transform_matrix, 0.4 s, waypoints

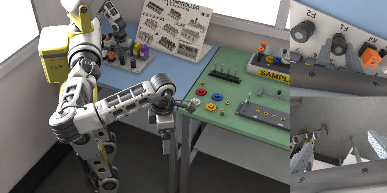R 290 -475 352, 0 0 -100, 0 -100 0, 110. L 193 397 49, 0 0 -100, -90 44 0, 27. Base. Camera 178 -1261 1232, 6 74 -67, 99 -11 -4
right matrix: 1.000 0.000 0.000 0.290 0.000 -1.000 0.000 -0.475 0.000 0.000 -1.000 0.352; gripper: 0.110
left matrix: -0.435 -0.900 0.004 0.193 -0.900 0.435 0.000 0.397 -0.002 -0.004 -1.000 0.049; gripper: 0.027
base: 0.000 0.000 0.000

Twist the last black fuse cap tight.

left matrix: -0.982 -0.188 -0.006 0.191 -0.188 0.982 0.001 0.398 0.005 0.002 -1.000 0.049; gripper: 0.000
